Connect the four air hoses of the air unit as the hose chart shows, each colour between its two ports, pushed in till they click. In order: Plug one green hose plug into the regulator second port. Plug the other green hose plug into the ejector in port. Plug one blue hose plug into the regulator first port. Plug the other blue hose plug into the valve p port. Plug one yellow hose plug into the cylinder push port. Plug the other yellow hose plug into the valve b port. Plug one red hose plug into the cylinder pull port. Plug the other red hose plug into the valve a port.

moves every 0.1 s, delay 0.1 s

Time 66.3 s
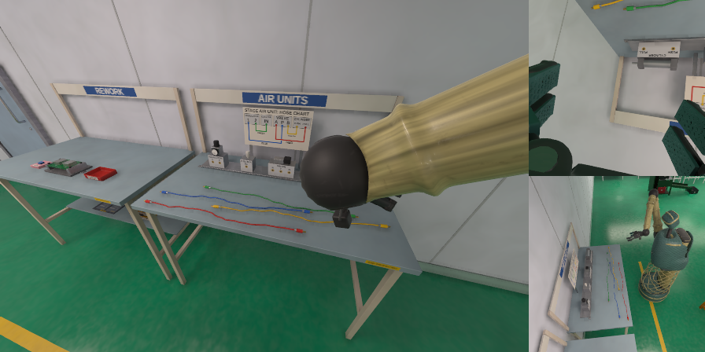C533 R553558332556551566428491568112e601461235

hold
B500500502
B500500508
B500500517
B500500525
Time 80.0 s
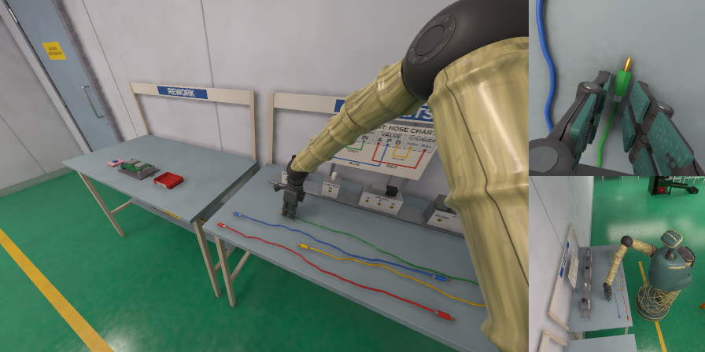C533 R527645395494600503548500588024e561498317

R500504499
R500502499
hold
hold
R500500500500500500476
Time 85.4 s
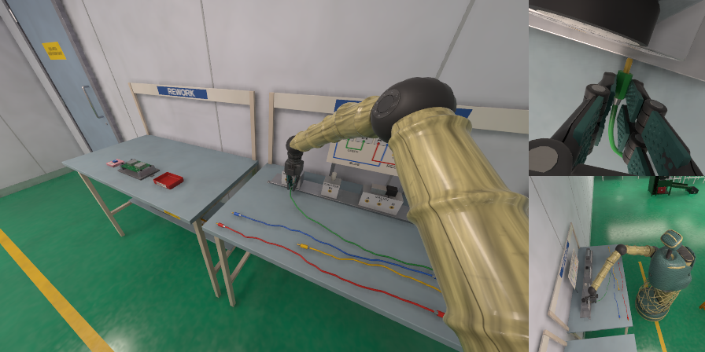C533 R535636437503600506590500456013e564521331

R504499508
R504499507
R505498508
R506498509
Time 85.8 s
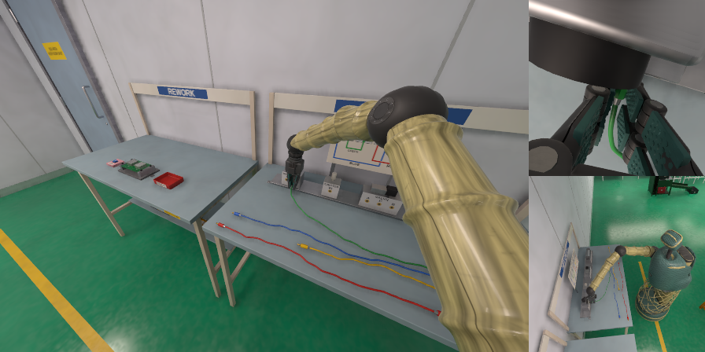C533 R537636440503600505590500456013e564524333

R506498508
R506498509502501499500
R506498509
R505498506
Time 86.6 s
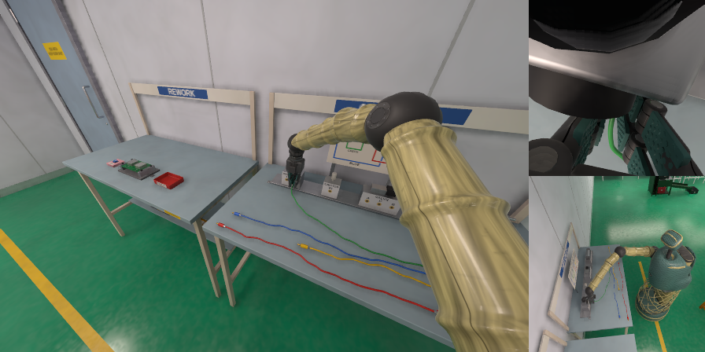C533 R537636441503600505590500456013e564526334

hold
hold
R500498498500501500513
hold
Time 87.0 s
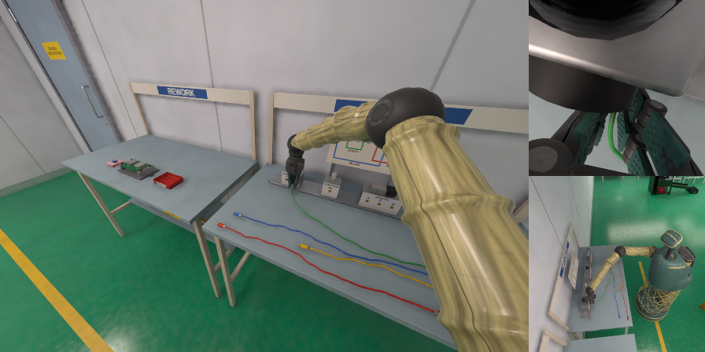C533 R537636441503600507590500456014e564524333

R500498499
R500499500
R500495499
R500488496
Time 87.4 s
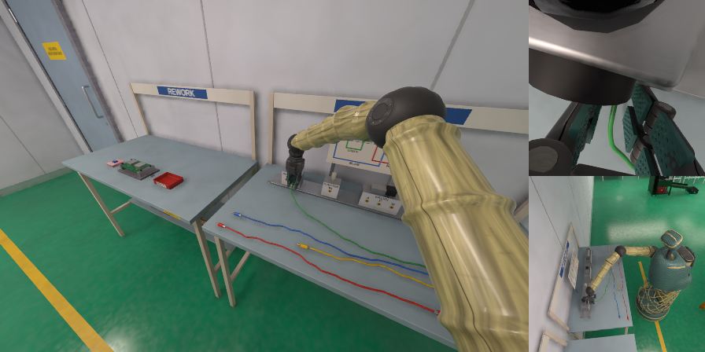C533 R537636440503600507590500455027e564524333

R503479489501502500500e507481489
R508474481502504501500
R519475472504508502500
R529480464506512502500
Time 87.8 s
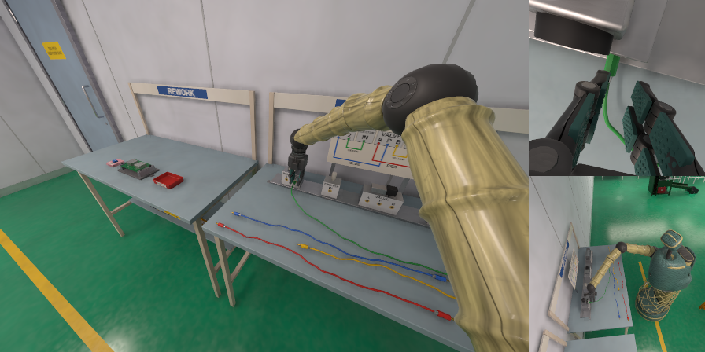C533 R540627435503600509587502452027e566515328

R538488459507514502500
R542494456507515503500
R544497455507516503500e518463463
R545498456507517503500
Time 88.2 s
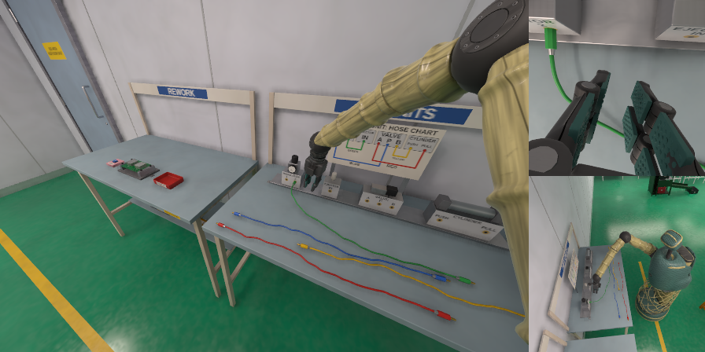C533 R557623417502598520575512435027e574496313

R546499455507517503500
R545499455506516502503
R545500455505516502500
R544502455504517502506
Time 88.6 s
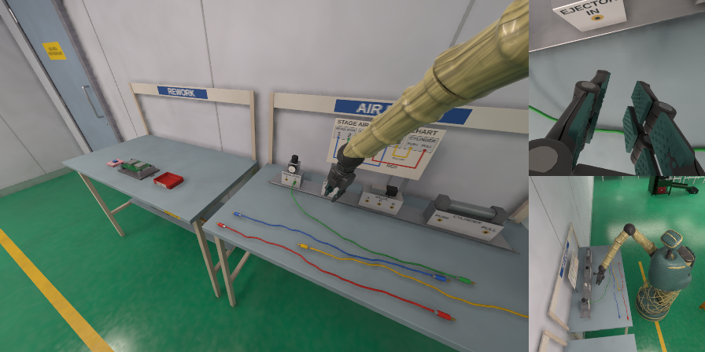C533 R576622398504595530556523420030e578482298

R545503455503517502500
R545504455502517501503e505486478
R545505455501516501500e507489480
R544505456501516502503
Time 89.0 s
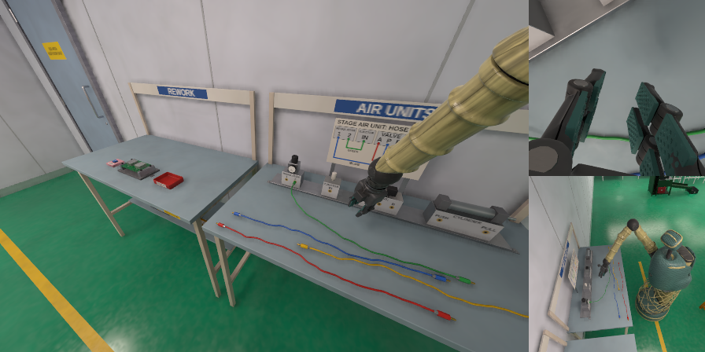C533 R598624376510594533531529409036e582473284

R544506456500517502500
R544506456500517501505
R544507456499517501500
R545507455499516502503
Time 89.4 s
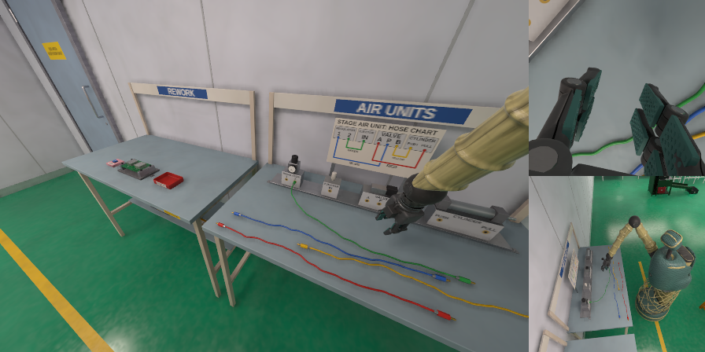C533 R617626357515594531507530405045e586471277

R546508455499517502500
R545508455499517502504
R544507456499517501500
R543507456499516501504
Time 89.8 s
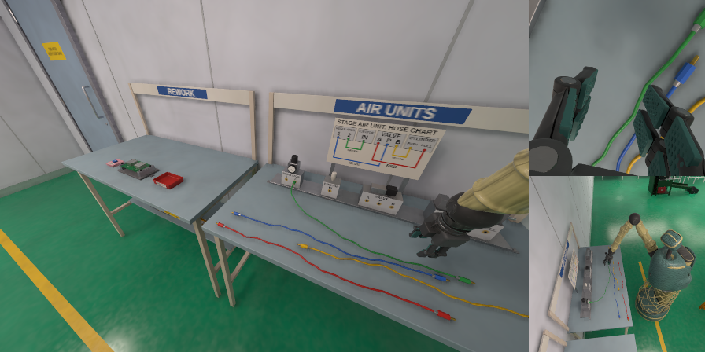C533 R634629340518595527485530406052e593470272

R542506458500515501500
R538506462500514502500
R528505473499510501500
R517503483499506500500
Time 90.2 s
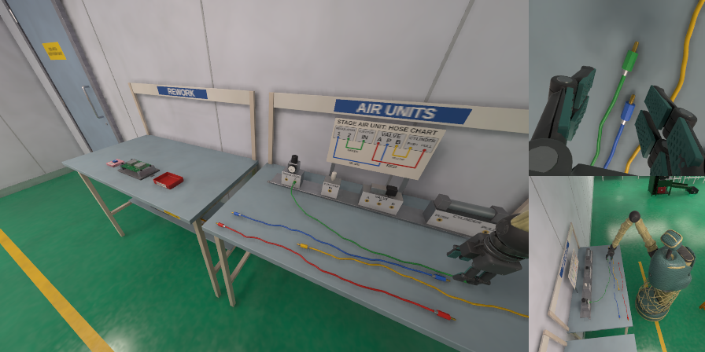C533 R651632323520595523464529411056e602470265

R508501492499503499500
hold
hold
hold
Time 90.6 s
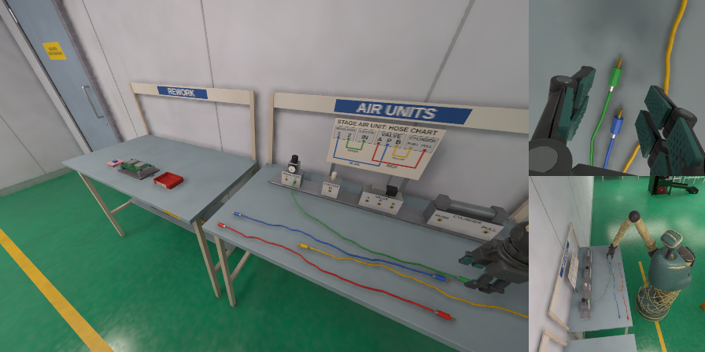C533 R655632319522595522461529413056e604471265

hold
R500502503497500502495
R501505506494500504479e509506506
R502511511490500506500
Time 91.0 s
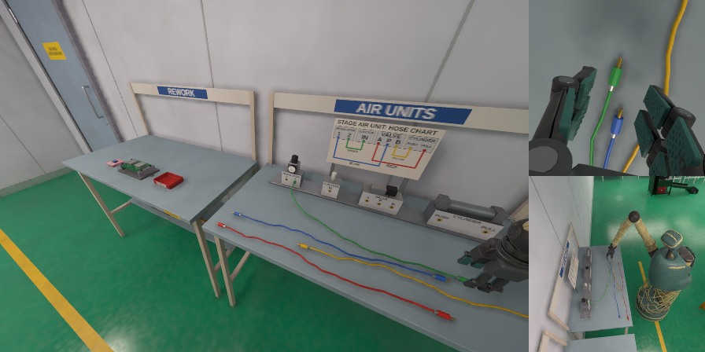C533 R655633321519597518460524411036e606472266

R504516513487501508488
R503518512487501508500
R503518510489500507500
R501516506494500505500
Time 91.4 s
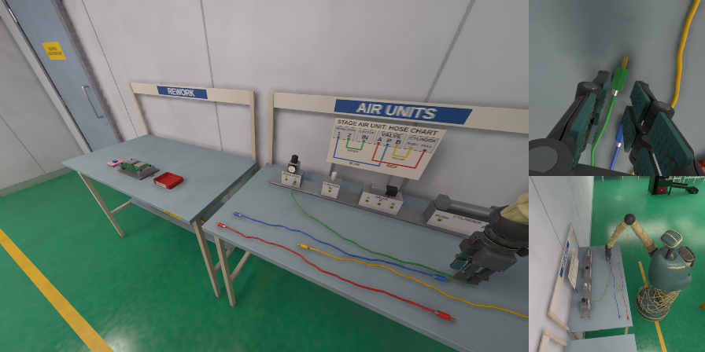C533 R656641325508600500458503409024e611481276

R500513503497500502500
R500509501
R499506500
R499504500
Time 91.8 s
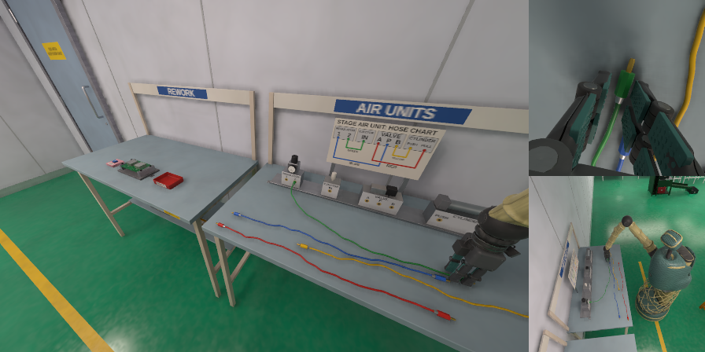C533 R656645326506600497458500409024e613484280

hold
R500500500
R500500500500500500475
hold
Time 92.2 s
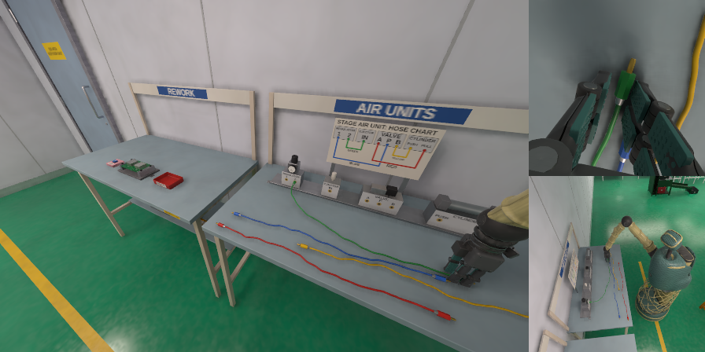C533 R656646326506600497458500409024e614485280

hold
hold
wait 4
R499499499
hold
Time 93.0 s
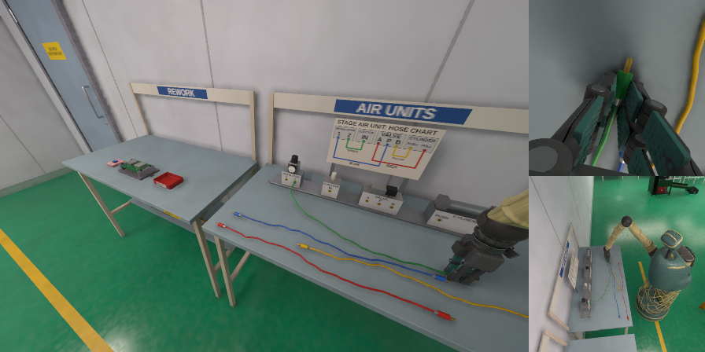C533 R656646326506600497458500409013e614485280

hold
R500499500
hold
R500499500
R499494500
R498487501
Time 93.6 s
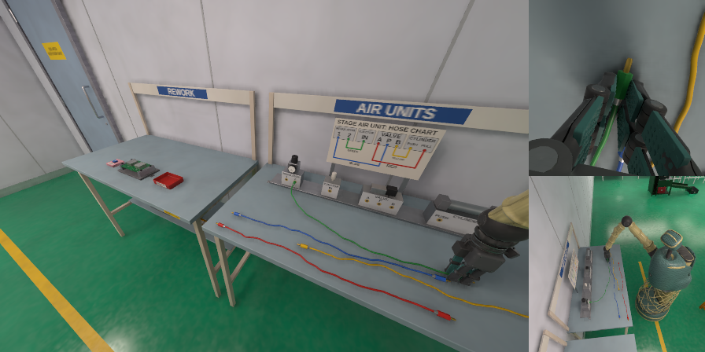C533 R656646326506600497458500409013e613484280

R494477504502497499500e492486485
R488471509503494498500e487482482
R479470518506489496500
R469474527509484494500
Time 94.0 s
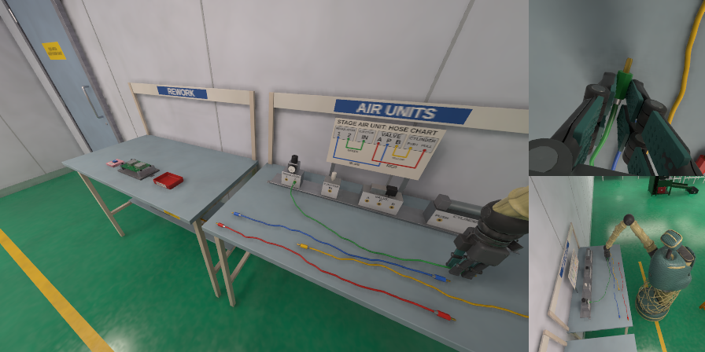C533 R654638328508600500462503408013e610479275

R460481534510480493500
R456487538511477493500
R454492540510476493500
R453495540508476494500
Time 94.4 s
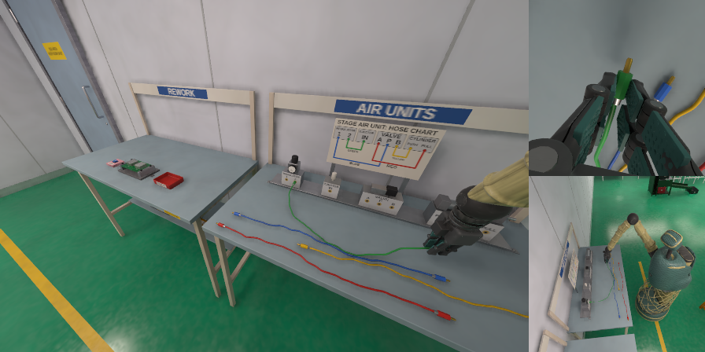C533 R639629342515597517490518402013e598472273

R452496541505476495500
R452497540503476496500
R452499540501476496500e492505514
R452501540499476496500
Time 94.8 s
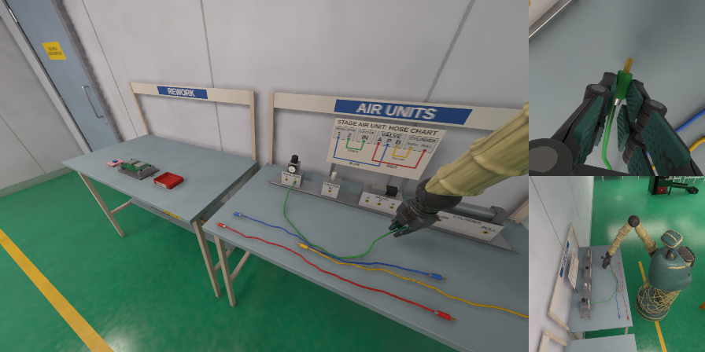C533 R618627359515594530526525407013e588472279

R453502540497476497500
R453503539496477497500
R455504537494478497500
R456506537493478497500
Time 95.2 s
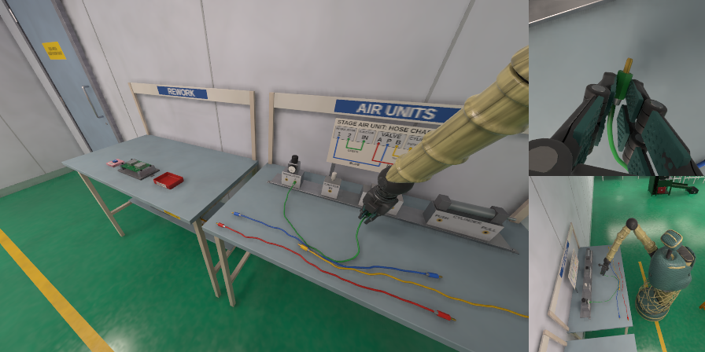C533 R598628376510595530558519421013e585476287

R457507537491478497500
R460509537490479497500e510529530
R469509538490482498500e513533531
R479510537491486500500
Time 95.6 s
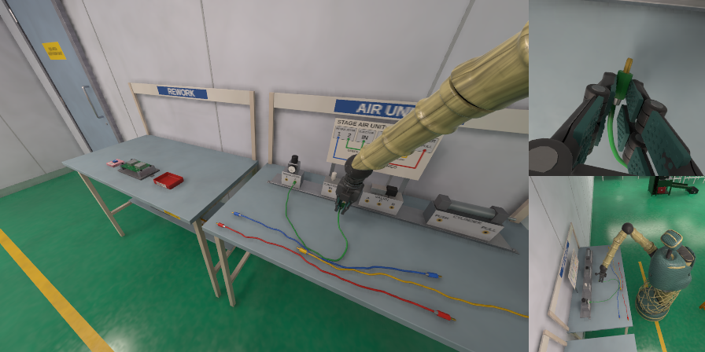C533 R580631391507598519581506442013e587486299

R491509534492491501500
R500508529494495501500
R504506521497498501500
R504504513499499501500
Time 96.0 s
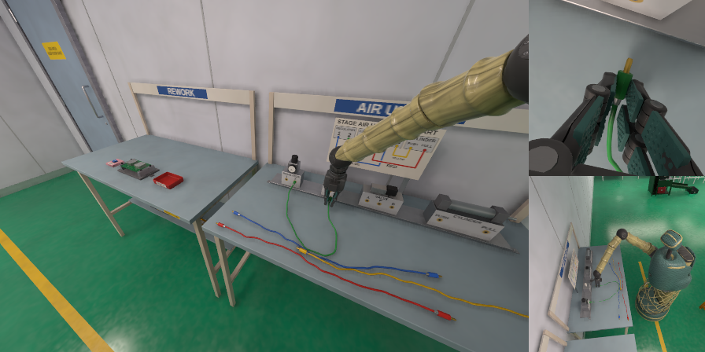C533 R575635407504600507590500456013e592502312

R502501506
R501499501500500500500
hold
hold
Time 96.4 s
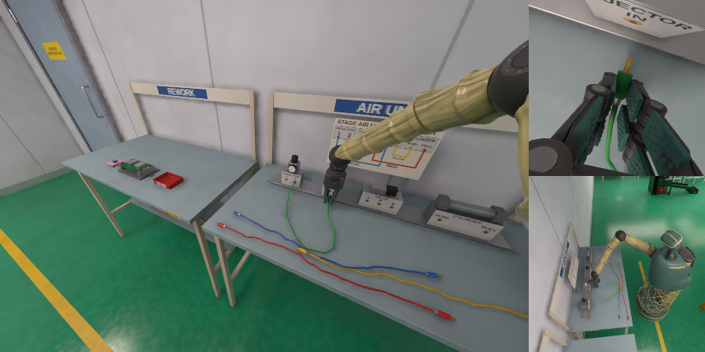C533 R576636410503600506590500456013e593503313

R500500502
R501500505
R501499509
R502499512
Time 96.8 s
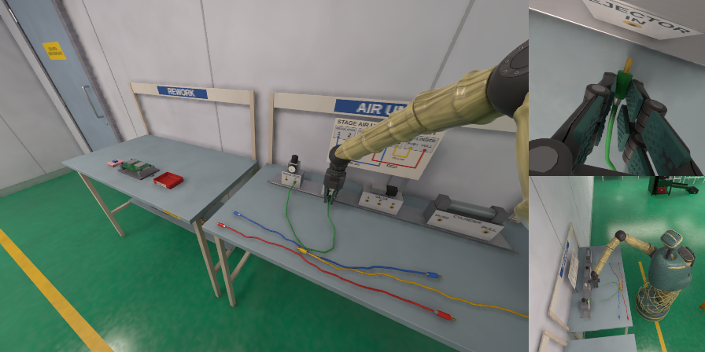C533 R576636411503600506590500456013e593504314

R502499513
R503500512
R504499511
R503499510e504507504
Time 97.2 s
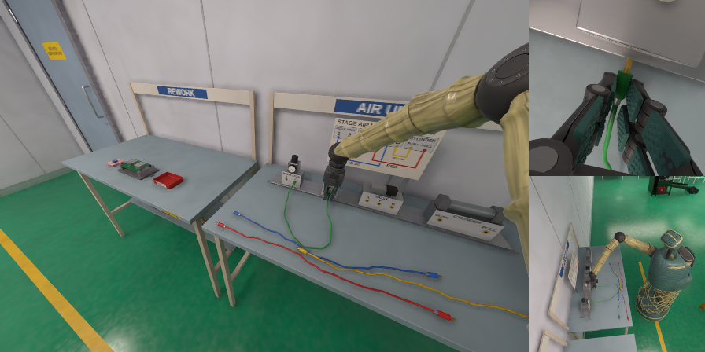C533 R577636416503600506590500456013e593507316

R503499509
R505499510
R505497510
R505497509
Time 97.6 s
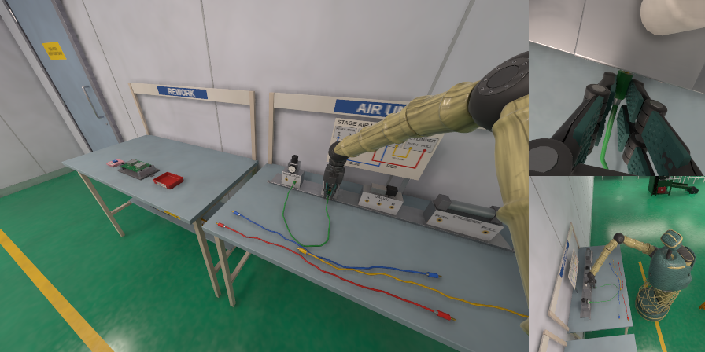C533 R578636419503600505590500456013e594510318

R505497509
R505497509
hold
R504497505
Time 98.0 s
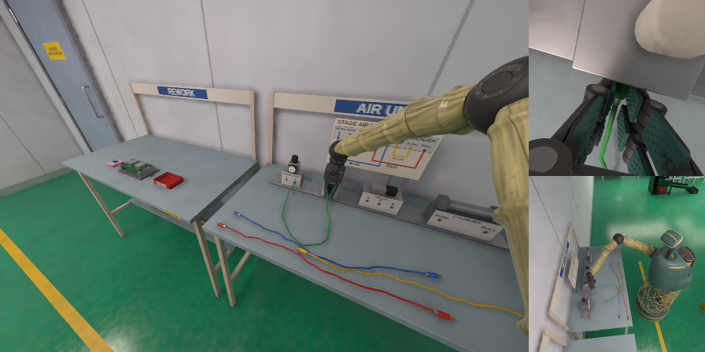C533 R579636421502600504590500456013e594512319

R502498501
R500498497
hold
R499498497
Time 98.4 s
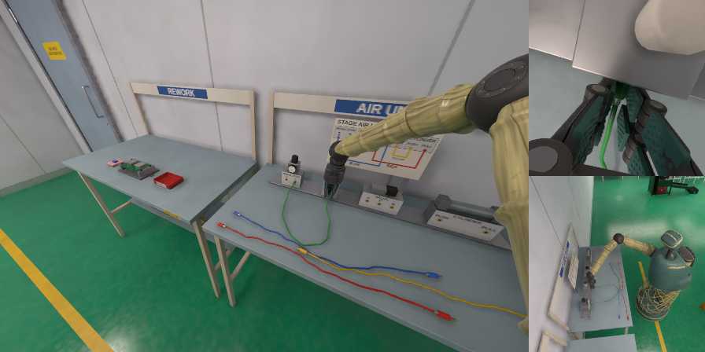C533 R579636420503600506590500456013e594510318

hold
hold
R500498497500501500513
R499498498
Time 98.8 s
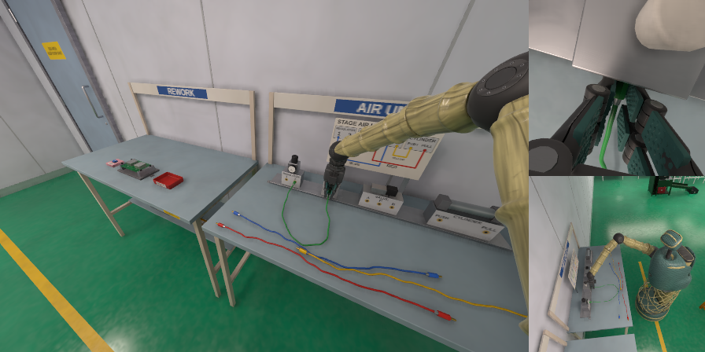C533 R578636420503600506590500456016e594510318

hold
R500498500
R500495499
R497488497500499500500
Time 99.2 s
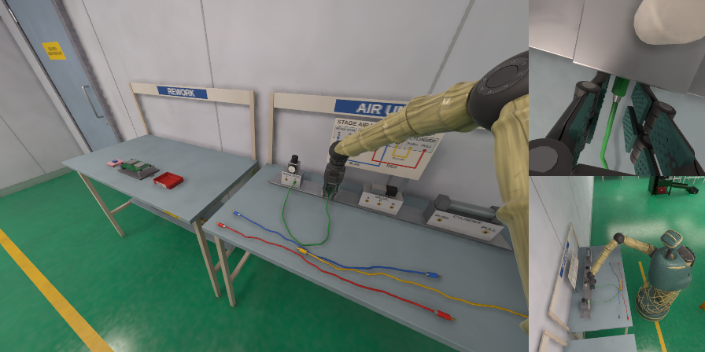C533 R578635420503600506589500455027e593509317

R490479494501497499500
R481473491503494499500
R468475488506488499500e492474482
R456480486508483498500e488474482
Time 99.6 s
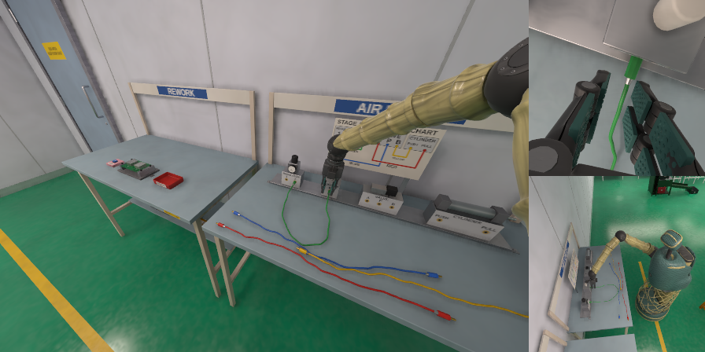C533 R573626417503599510592501461027e592503314

R446488486510479497500e482476485
R441494486511476497503
R440498486510475497500
R439500487508475497505
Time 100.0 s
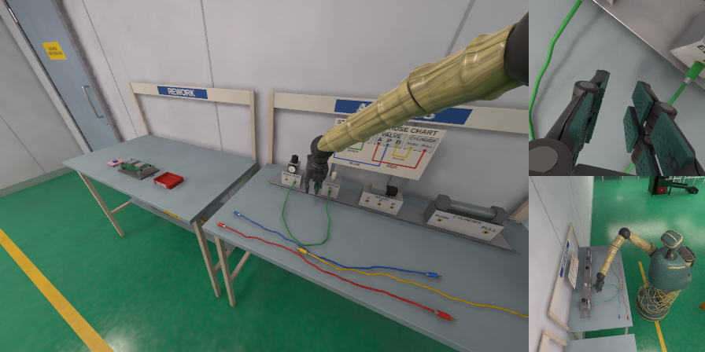C533 R547622410501596527600499498030e581491307

R438503487506475497500
R439505486505476497505e477497502
R440506486504476496500e478500504
R439507486503475496505e478503507
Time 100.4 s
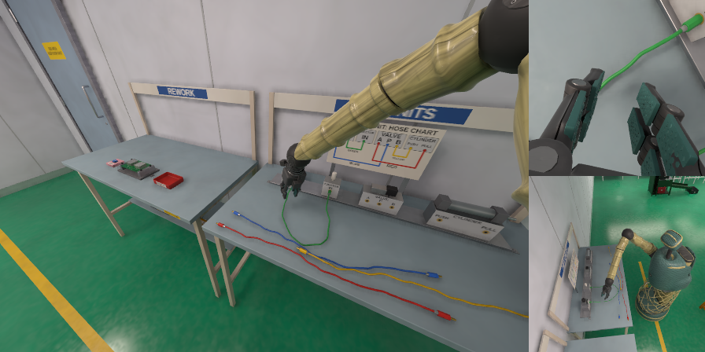C533 R524623405496594534595494529039e572489306

R438509486502475496500e478506509
R439510486502476495506e479509511
R440510486501476495500e479511513
R441510486501476495505e480513514
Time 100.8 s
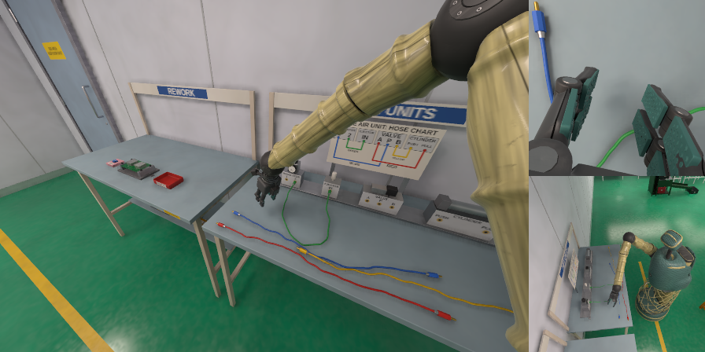C533 R497627399490593534578486561050e562491310

R444510487501477496500e481515514
R450509489501480496500e483514512
R463506491500486497500e487511509
R477504494500491498500
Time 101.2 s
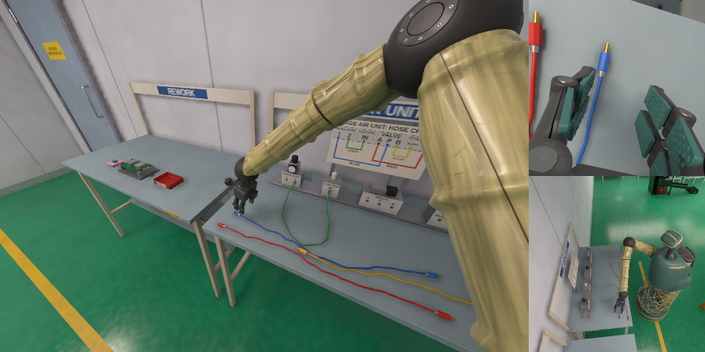C533 R473632393486594531552480583055e551498316

R490501498
R497500499500499501503
hold
hold
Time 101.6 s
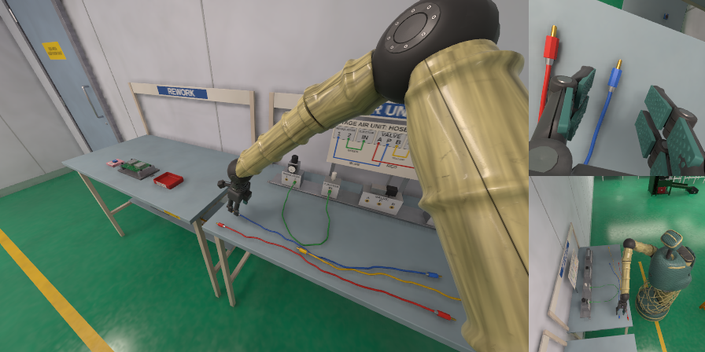C533 R471632392485594530549480585058e550499317

hold
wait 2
R501500500
R502501500
hold
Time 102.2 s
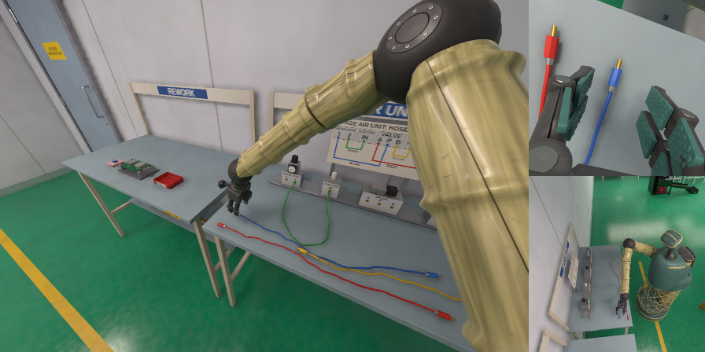C533 R471632392485594530549480585058e551499317

hold
hold
R499502502497500499493
R499506503494501498477
R499513505489502496500
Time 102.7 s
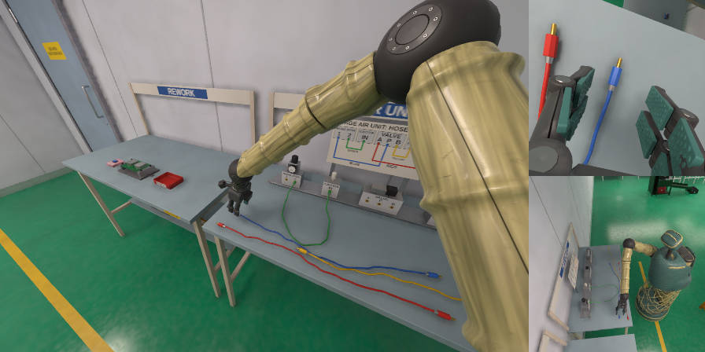C533 R471632393485595529549481585058e552500318

R499517506485503496483
R498520505485503496500
R499520504488502496497
R499517503493501498500
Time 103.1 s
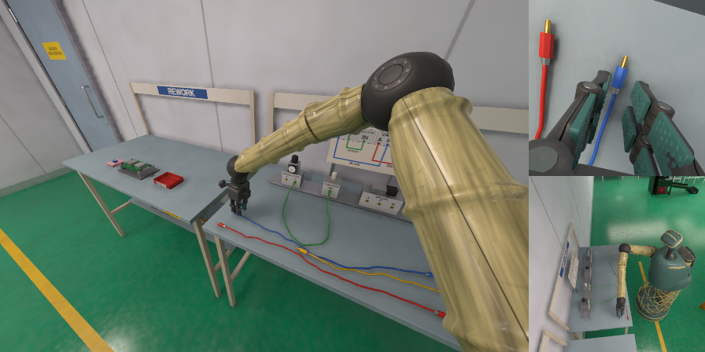C533 R470639395492599511551495586025e554513327

R500514501497501499500
R500510501
R500507500
R500504500500500500500e503505503
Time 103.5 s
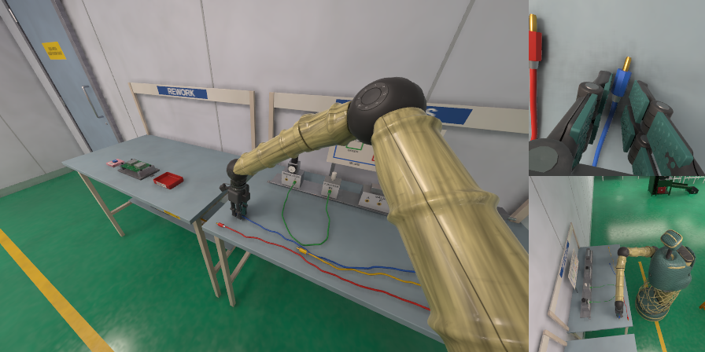C533 R470646396494600504553500585022e552520332

Re503504502
hold
R500500500500500500477
hold
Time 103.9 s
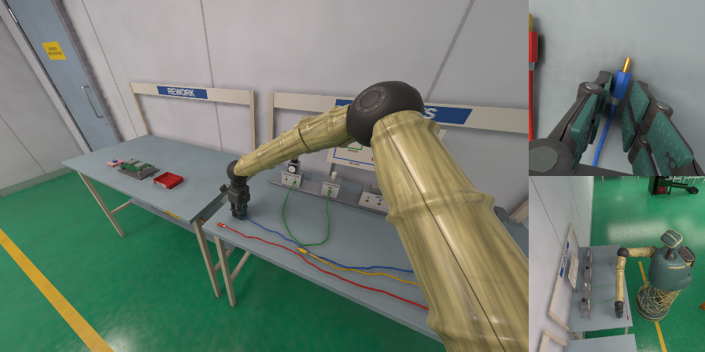C533 R470646396494600504553500585022e553521332

hold
hold
hold
hold
R500495500
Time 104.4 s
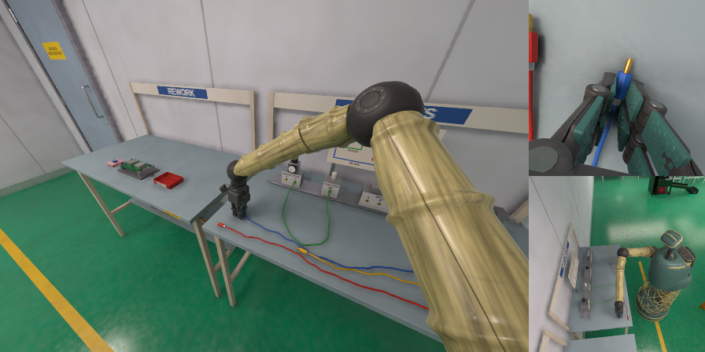C533 R470647396494600504553500585013e553521332

R501487500501501500500
R504477502502504501500
R508469505504507503500
R514468509508513505500
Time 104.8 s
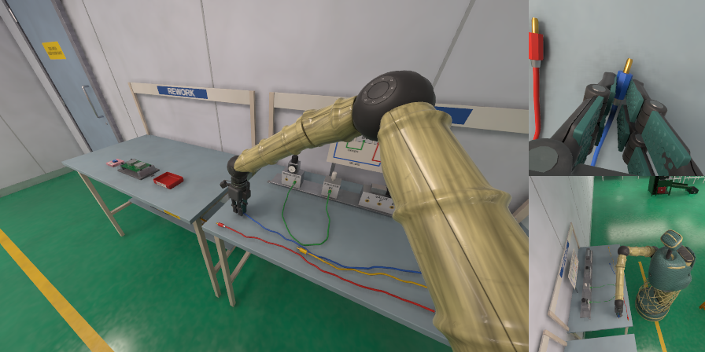C533 R472640396493600506556499583013e554518330

R520471513511519507500
R525479516511523508500e505467477
R529485519511525508500e498471479
R531492520508527508500e491476482
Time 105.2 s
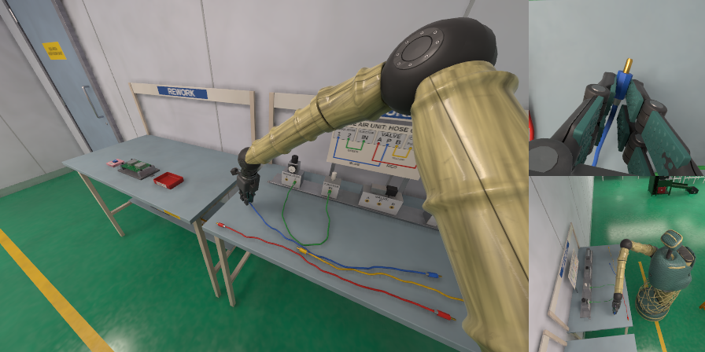C533 R481629403487596524578495562013e557504321

R532494521505528508500e488482485
R534497521502529508500e491490491
R535499521499530507500e495496497
R535502521496530505500
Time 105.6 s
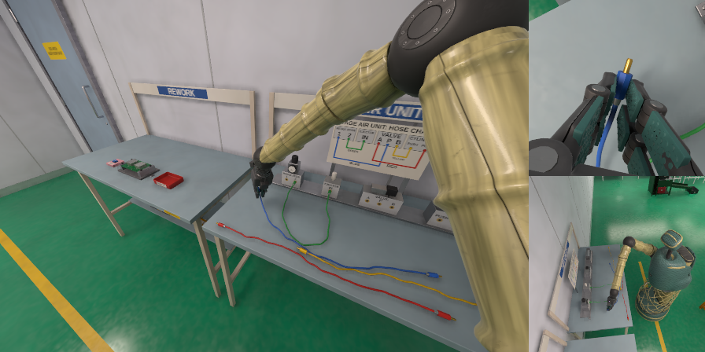C533 R495627412489593535597502524013e554496315

R534505520493529503500
R533508520490528501500
R531510521488526500500
R529512524488522499500
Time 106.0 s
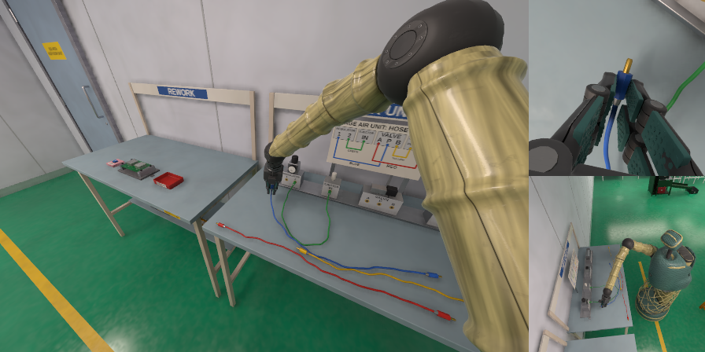C533 R510630421499597526598506481013e553500318

R527512526488519499500
R522510526490513500500e509536523
R519509525493507501500
R514506519496503501500
